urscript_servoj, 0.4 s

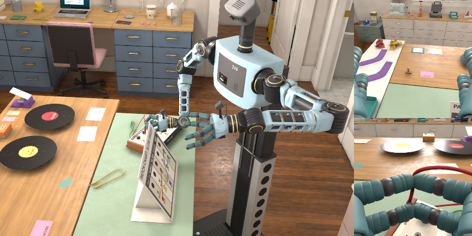R joints -3 52 -68 91 114 85 48, 362 -391 165, 87 -49 -10, -49 -87 1, 0, tips 19 -5 109, 19 7 109, -19 5 108, -19 -4 107. L joints 74 99 -67 119 -61 15 -113, 545 329 630, 88 -45 -15, -45 -89 0, 112, tips 19 66 131, 19 -66 131, -19 -66 131, -19 66 131. Torso joints 930. Base. Camera 1134 1234 1374, -43 -72 -54, -86 50 2
servoj([-0.0602, 0.9157, -1.1851, 1.5874, 1.9969, 1.4919, 0.8342]) # right
rq_move(255) # right
set_thumb([0.019, -0.005, 0.109]) # right
set_index([0.019, 0.007, 0.109]) # right
set_middle([-0.019, 0.005, 0.108]) # right
set_ring([-0.019, -0.004, 0.107]) # right
servoj([1.2965, 1.7270, -1.1708, 2.0826, -1.0686, 0.2648, -1.9727]) # left
rq_move(0) # left
set_thumb([0.019, 0.066, 0.131]) # left
set_index([0.019, -0.066, 0.131]) # left
set_middle([-0.019, -0.066, 0.131]) # left
set_ring([-0.019, 0.066, 0.131]) # left
set_torso([0.930])
set_base([0.000, 0.000, 0.0000])

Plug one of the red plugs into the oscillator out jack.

servoj([-0.0657, 0.7671, -1.1745, 1.4817, 1.9689, 1.6071, 0.8136]) # right
set_thumb([0.019, 0.000, 0.105]) # right
set_index([0.019, -0.001, 0.103]) # right
set_middle([-0.019, -0.001, 0.104]) # right
set_ring([-0.019, 0.001, 0.104]) # right
servoj([1.2965, 1.7270, -1.1714, 2.0832, -1.0680, 0.2635, -1.9732]) # left
set_base([0.000, 0.000, -0.0002])
